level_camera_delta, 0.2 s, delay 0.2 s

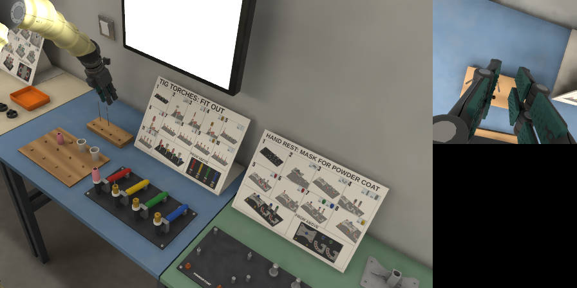R -348 871 1271, 20 96 22, 82 -4 -58, 22. Base. Camera 1026, 6 64 76, 100 -10 0

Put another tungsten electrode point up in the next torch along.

R499522500500500500497 B500500500
